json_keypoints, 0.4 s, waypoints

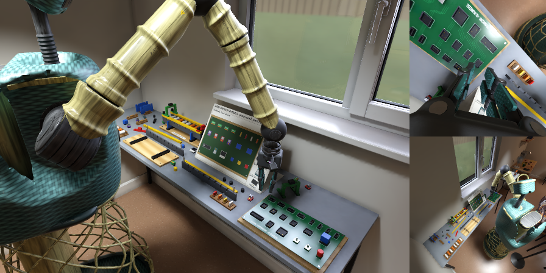R 690 -239 862, 0 0 -100, -73 68 0, 24. Base. Camera 166 -936 1515, 32 82 -47, 93 -37 -1
{"arm": {"points": [690.0, -239.5, 982.2, 706.0, -254.5, 862.2, 673.7, -224.5, 862.2]}, "base": [0.0, 0.0, 0.000]}

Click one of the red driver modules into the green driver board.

{"arm": {"points": [664.6, -173.1, 943.6, 674.0, -192.2, 823.5, 653.0, -153.3, 823.8]}}
